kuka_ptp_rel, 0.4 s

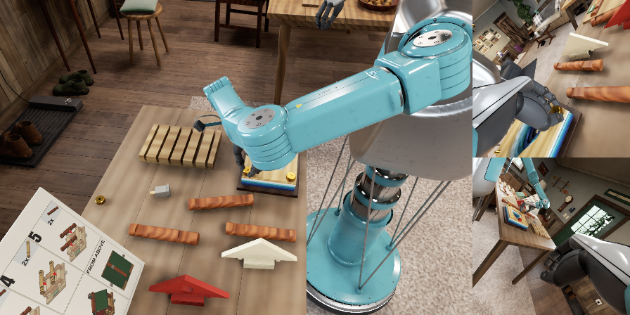R joints -34 64 39 103 123 -70 -73, 340 -413 203, 16 30 -94, 47 81 34, 12, tips 16 33 125, 21 60 126, 4 60 125. L joints 69 38 -88 87 92 -105 -143, 372 254 70, 1 0 -100, 97 -24 0, 13, tips 19 -32 124, 25 -61 126, 5 -60 125. Torso joints 359. Base. Camera 161 828 748, 27 -64 -72, -92 -40 1

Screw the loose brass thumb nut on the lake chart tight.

R: GRIP(11.2)
L: PTP_REL {A1 0.08, A2 -0.21, A3 -0.18, A4 0.00, A5 -0.30, A6 -0.43, A7 -1.10}
L: GRIP(0.0)
L: SET_thumb({thumb_x -2.1, thumb_y 0.8, thumb_z 0.9})
L: SET_middle({middle_x 0.5, middle_y -1.0, middle_z 0.1})
